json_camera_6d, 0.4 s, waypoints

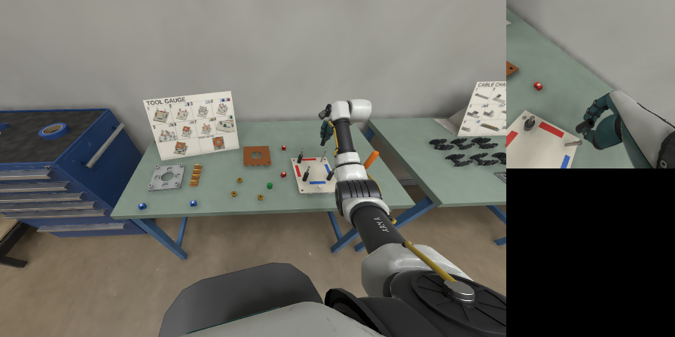R 337 -146 791, 0 66 75, 1 -75 66, 11, tips 15 34 123, 24 60 125, 7 61 125, -10 43 56, -22 42 51. Base. Head -12 48. Camera 1502, 0 -66 -75
{"arm": {"position": [0.337, -0.146, 0.791], "rotation": [-1.000, -0.009, 0.004, 0.009, -0.752, 0.659], "gripper": 0.011, "thumb": [0.015, 0.034, 0.123], "index": [0.024, 0.060, 0.125], "middle": [0.007, 0.061, 0.125], "ring": [-0.010, 0.043, 0.056], "little": [-0.022, 0.042, 0.051]}, "base": [0.000, 0.000, 0.000], "head": [-0.210, 0.838]}

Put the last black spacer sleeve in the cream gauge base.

{"arm": {"position": [0.353, -0.136, 0.768], "rotation": [-0.999, 0.028, -0.027, -0.039, -0.751, 0.659], "gripper": 0.000, "thumb": [0.016, 0.046, 0.120], "index": [0.023, 0.053, 0.123], "middle": [0.006, 0.057, 0.123], "ring": [-0.010, 0.042, 0.057], "little": [-0.021, 0.042, 0.051]}, "base": [0.000, 0.000, -0.001], "head": [-0.210, 0.838]}
